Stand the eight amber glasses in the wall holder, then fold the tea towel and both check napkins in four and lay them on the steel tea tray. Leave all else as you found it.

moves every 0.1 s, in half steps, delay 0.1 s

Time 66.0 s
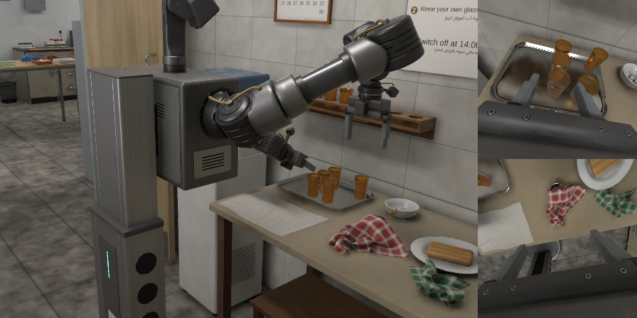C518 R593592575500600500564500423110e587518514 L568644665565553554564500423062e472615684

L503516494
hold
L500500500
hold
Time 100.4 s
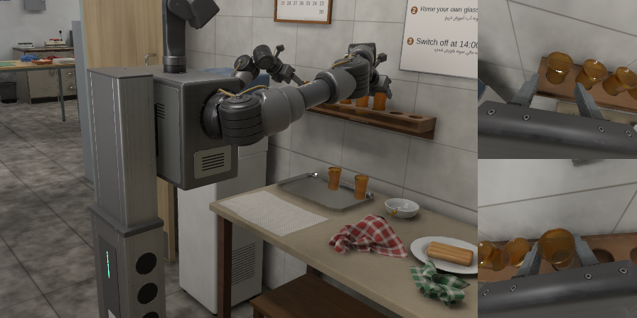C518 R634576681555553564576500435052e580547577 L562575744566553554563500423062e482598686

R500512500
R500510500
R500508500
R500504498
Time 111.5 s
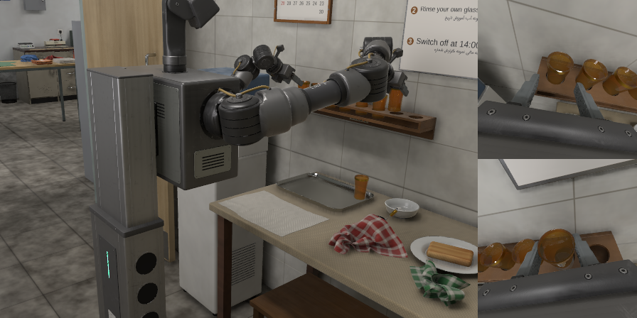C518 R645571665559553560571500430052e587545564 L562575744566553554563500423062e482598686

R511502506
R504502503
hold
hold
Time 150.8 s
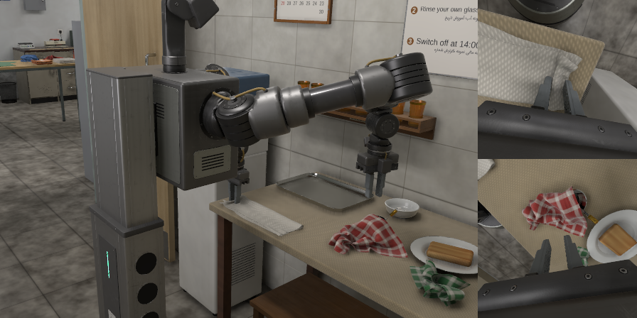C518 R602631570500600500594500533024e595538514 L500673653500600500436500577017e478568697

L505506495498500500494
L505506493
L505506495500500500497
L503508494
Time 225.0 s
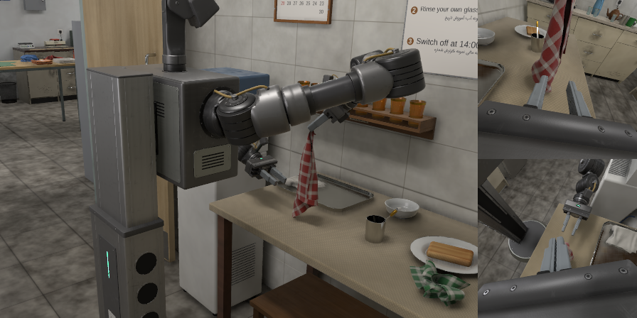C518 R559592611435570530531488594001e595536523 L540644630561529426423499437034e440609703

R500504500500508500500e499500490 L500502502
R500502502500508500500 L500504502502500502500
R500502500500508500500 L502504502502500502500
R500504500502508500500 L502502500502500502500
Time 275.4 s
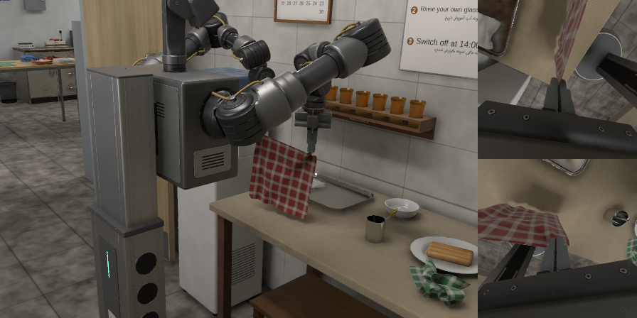C518 R561610610500600500598500478001e582521555 L521610639500600500442500418002e480520681

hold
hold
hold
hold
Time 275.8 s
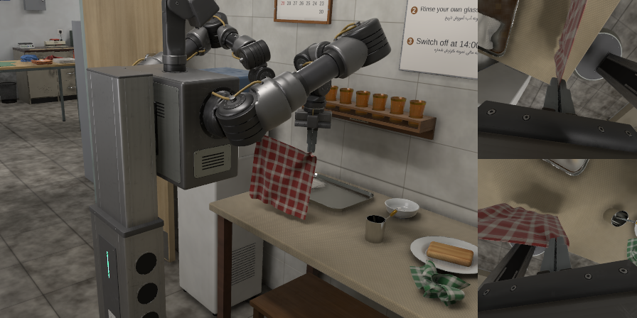C518 R561610610500600500598500478001e582521555 L521610639500600500442500418002e480520681

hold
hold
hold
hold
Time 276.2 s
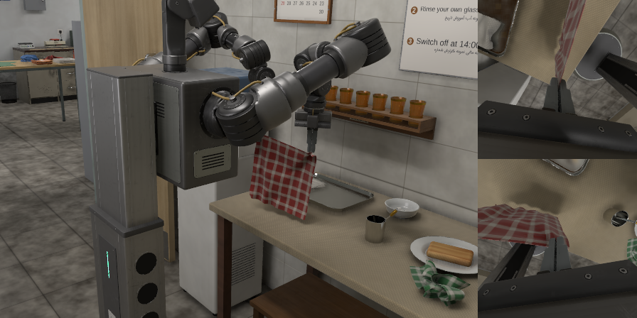C518 R561610610500600500598500478001e582521555 L521610639500600500442500418002e480520681

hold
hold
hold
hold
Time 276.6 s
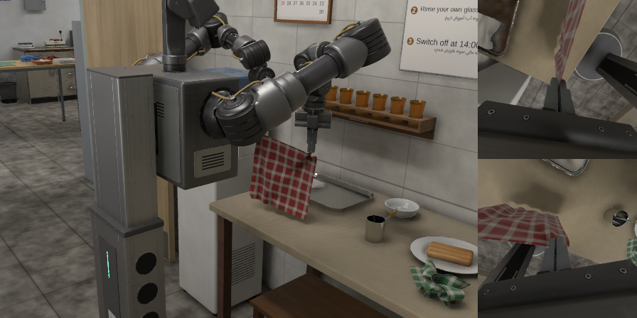C518 R561610610500600500598500478001e582521555 L521610639500600500442500418002e480520681

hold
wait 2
R495500493 L495500495500502500500
R488500486500500502500 L491500493500506500500
R480500481 L487500488500508500500
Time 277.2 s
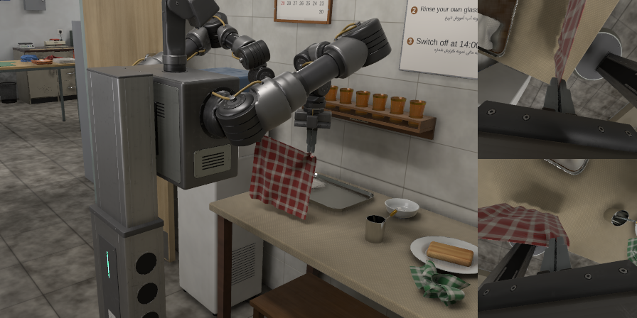C518 R560610609500600500598500478001e582521555 L520610638500600500441500420002e480520681

R477500477 L486500486500506500500
R477502477 L486500486500506500500
R477500477 L486500486500508500500
R481500479 L488500486500506500500
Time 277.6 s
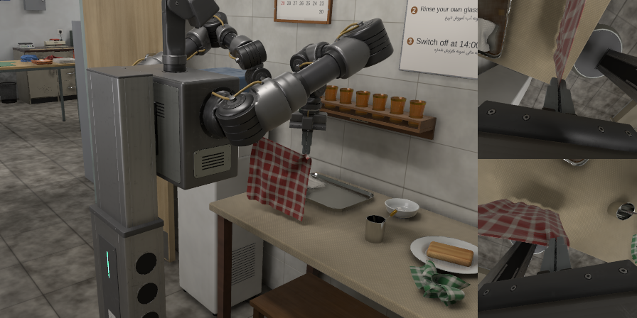C518 R556610605500600500598500478001e583521553 L517610636500600500437500422002e480520681

R486502484 L491502491500504500500
R496506497500502500500 L498506500
R505510509 L507510509498502502500
R512516516500504500500e498506512 L514516518
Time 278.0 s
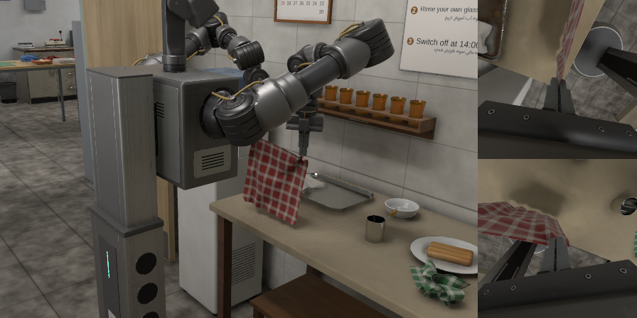C518 R554611603500600500597500477001e583521552 L516611634500600500435500424002e481520680

R515520520500506500500 L517520520498500502500
R519522523500508500500 L519524523
R521524525500510500500 L519526525498500502500
R523528527500510500500 L523530527498500502500
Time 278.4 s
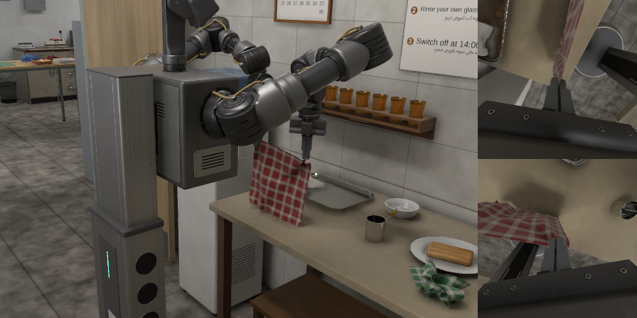C518 R557615607499600500596501473001e584524555 L520616639498600498435498424002e482524682

R524532529500510500500 L524532529498500502500
R526534532500510498500 L526534532498500502500
R528534532500512498500 L526536532498500502500
R528536532500512500500 L528540534498500502500
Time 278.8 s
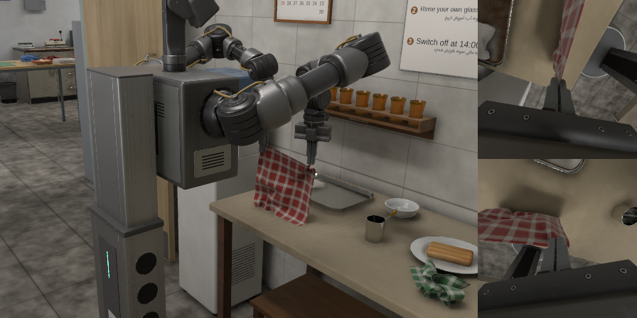C518 R563623614500600500593500464001e584531561 L526623646496600496435495424002e484532685

R528538534500512500500 L528542534498500502500
R530540534500512500500 L529542536498500502500e512526500
R530540534502512498500 L530542534496500501500
R528540532502512498500 L528542534496500501500
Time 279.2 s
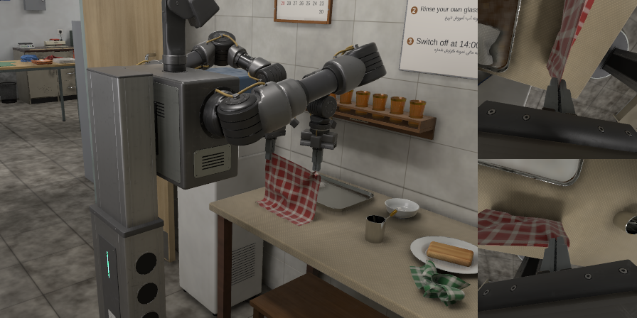C518 R569631621499600500590501456001e584538566 L532632653495600494435492425002e486538685

R526540532500512498500e492528527 L526542532498500502500
R526540532500512500500e490528529 L526542532498500502500
R526540532500510500500e490530527 L524540529498500502500
R524538529500510498500 L522540529498500502500
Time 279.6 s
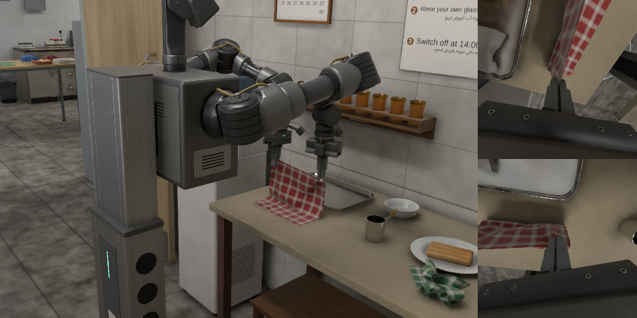C518 R575640628499600500586500449001e582544572 L538641660492599491435488425002e490545684

R521534527502510498500 L523536527
R519530523502508500500 L519534525498500502500
R517528520500506500500 L517528520
R516524518500506498500 L514524516
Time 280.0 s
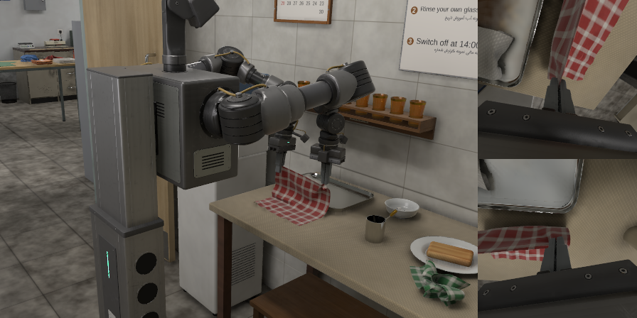C518 R579646632499600500583501445001e581549576 L541648664491599490435486425002e492550682

R512520514500506498500 L512518514500500500500
L507510507
R502502502 L502504502
R500500500
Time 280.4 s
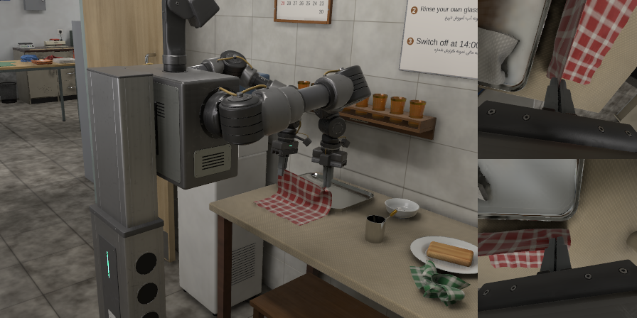C518 R581649635500600500582500442001e579553579 L544651667491599489435486425002e494554681

hold
hold
hold
hold
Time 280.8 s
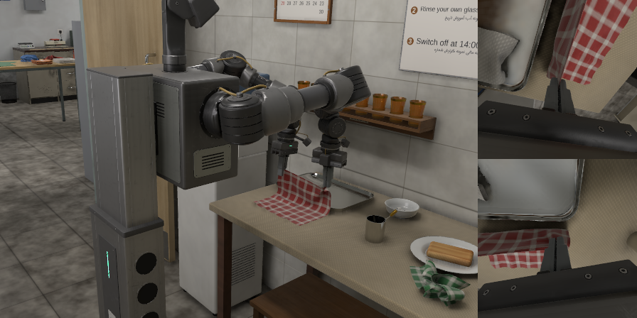C518 R581649635500600500582500442001e579553579 L544651667491599489435486425002e494554681

hold
hold
hold
hold
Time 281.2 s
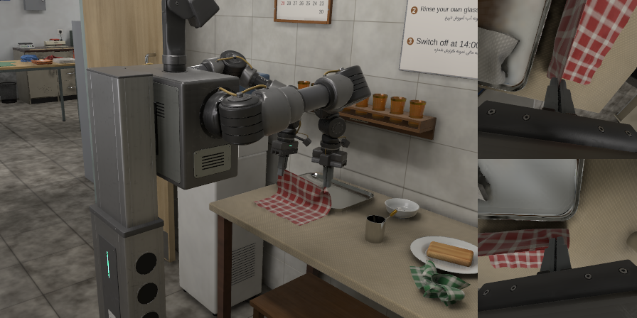C518 R581649635500600500582500442001e579553579 L544651667491599490435486425002e494554681

hold
hold
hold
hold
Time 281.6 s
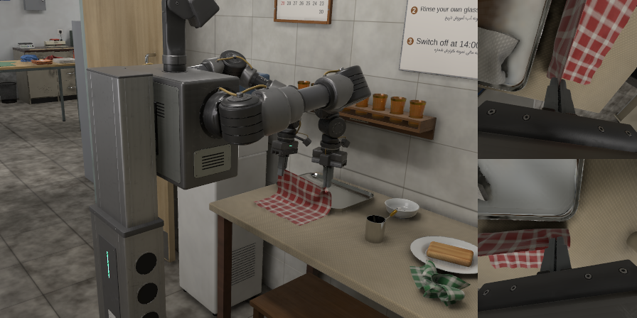C518 R581649635500600500582500442001e579553579 L544651667491599490435486425002e494554681

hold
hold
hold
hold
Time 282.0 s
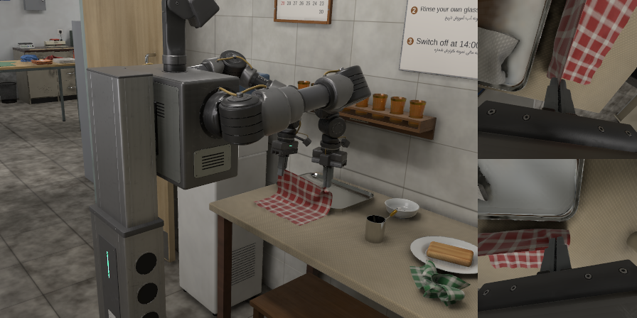C518 R581649635500600500582500442001e579553579 L544651667491599490435486425002e494554681

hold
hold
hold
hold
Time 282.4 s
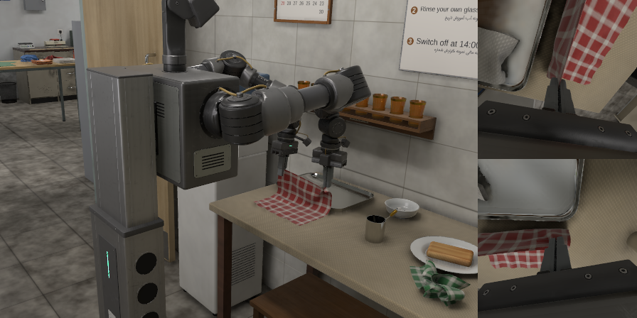C518 R581649635500600500582500442001e579553579 L544651667491599490435486425002e494554681

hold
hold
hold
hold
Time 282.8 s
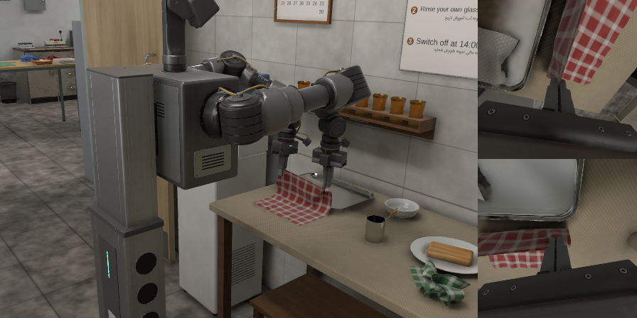C518 R581649635500600500582500442001e579553579 L544651667491599490435486425002e494554681

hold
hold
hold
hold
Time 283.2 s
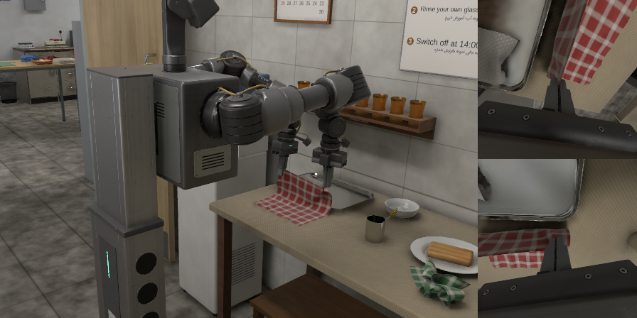C518 R581649635500600500582500442001e579553579 L544651667491599490435486425002e494554681

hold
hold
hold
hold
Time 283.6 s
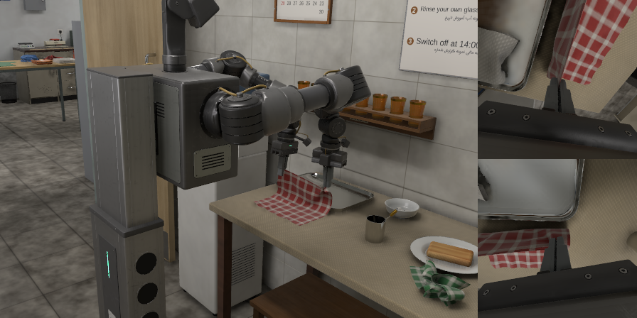C518 R581649635500600500582500442001e579553579 L544651667491599490435486425002e494554681

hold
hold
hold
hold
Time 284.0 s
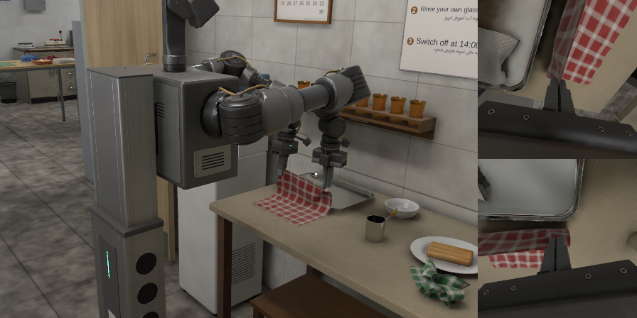C518 R581649635500600500582500442001e579553579 L544651667491599490435486425002e494554681

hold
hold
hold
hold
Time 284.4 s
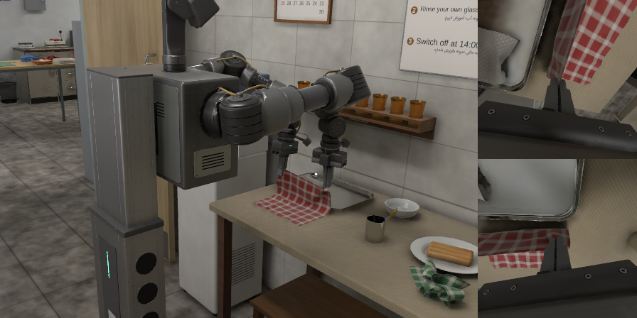C518 R581649635500600500582500442001e579553579 L544651667491599490435486425002e494554681

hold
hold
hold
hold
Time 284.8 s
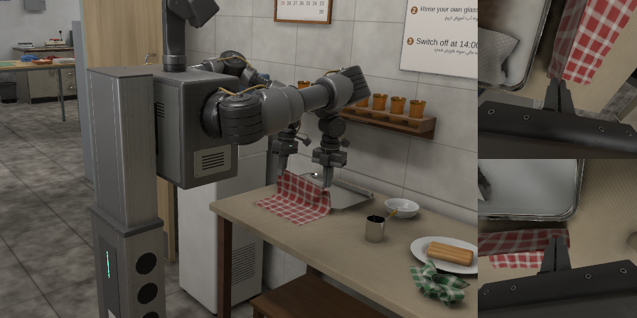C518 R581649635500600500582500442001e579553579 L544651667491599490435486425002e494554681

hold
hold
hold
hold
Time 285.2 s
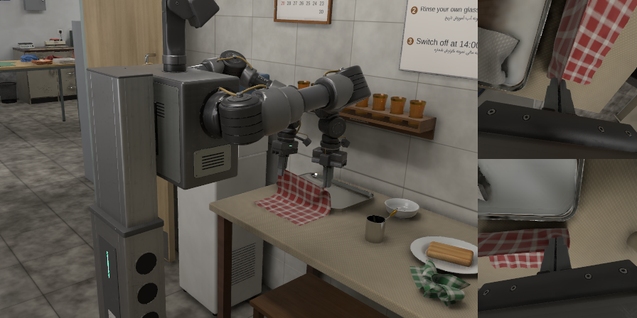C518 R581649635500600500582500442001e579553579 L544651667491599490435486425002e494554681

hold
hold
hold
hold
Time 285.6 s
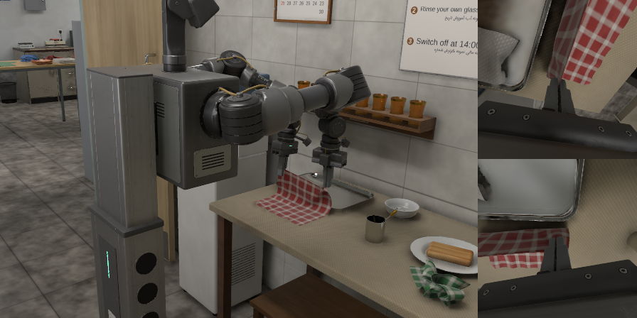C518 R581649635500600500582500442001e579553579 L544651667491599490435486425002e494554681

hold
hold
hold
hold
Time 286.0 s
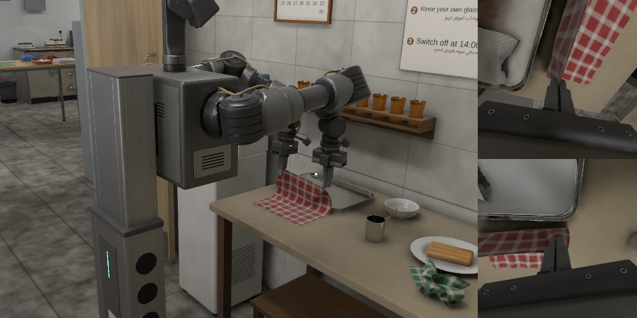C518 R581649635500600500582500442001e579553579 L544651667491599490435486425002e494554681

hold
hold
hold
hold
